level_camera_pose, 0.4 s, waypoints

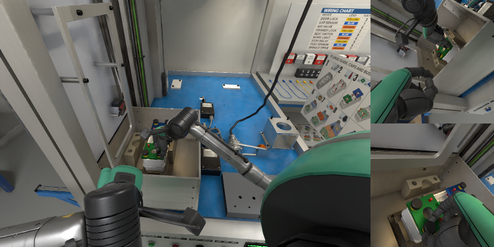R -85 461 439, -10 99 -6, -52 0 85, 8, tips 16 30 124, 15 63 125, 7 43 72, -10 40 64, -21 39 57. L -128 365 199, -35 93 7, 4 9 -100, 0, tips 33 -78 95, 29 -110 121, 5 -40 64, -10 -37 59, -22 -38 54. Base. Head -36 36. Camera 1437, 1 60 80, 100 -2 0
R479615360490599494448500585008t500500500i500500500m500500500r500500500l500500500 L468591300465593507504509400000t500500500i500500500m500500500r500500500l500500500 B500500500 E500500

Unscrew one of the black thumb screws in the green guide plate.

R478615360500600505403499523000t500515495i502487495m500500496r500500496l501501497 L468591300465593507503509400000i501501500r500500501
